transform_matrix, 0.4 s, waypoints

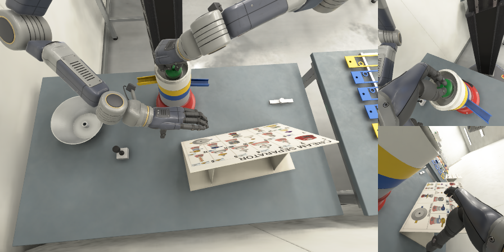R 462 -103 171, 36 30 -88, 7 93 35, 96, tips 15 -28 114, 21 121 114, 4 121 116, -13 122 111, -28 117 93. L 283 -72 261, -3 6 -100, 71 70 2, 4, tips 15 -38 124, 24 -53 125, 6 -59 125, -10 -43 56, -22 -42 51. Base. Camera 655 -171 791, -30 13 -94, 34 94 2
right matrix: -0.929 0.072 0.363 0.462 0.190 0.934 0.302 -0.103 -0.318 0.349 -0.881 0.171; gripper: 0.096; thumb: 0.015 -0.028 0.114; index: 0.021 0.121 0.114; middle: 0.004 0.121 0.116; ring: -0.013 0.122 0.111; little: -0.028 0.117 0.093
left matrix: -0.703 0.711 -0.028 0.283 0.709 0.703 0.063 -0.072 0.065 0.024 -0.998 0.261; gripper: 0.004; thumb: 0.015 -0.038 0.124; index: 0.024 -0.053 0.125; middle: 0.006 -0.059 0.125; ring: -0.010 -0.043 0.056; little: -0.022 -0.042 0.051
base: 0.000 0.000 0.000

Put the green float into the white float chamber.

right matrix: -0.929 0.072 0.364 0.462 0.190 0.935 0.300 -0.103 -0.319 0.348 -0.882 0.171; thumb: 0.015 -0.029 0.113; middle: 0.004 0.122 0.116; little: -0.029 0.119 0.090
left matrix: -0.703 0.711 -0.028 0.283 0.708 0.703 0.062 -0.072 0.063 0.024 -0.998 0.251; gripper: 0.000; thumb: 0.016 -0.045 0.122; index: 0.023 -0.050 0.124; middle: 0.006 -0.055 0.123; ring: -0.010 -0.043 0.055; little: -0.021 -0.041 0.051
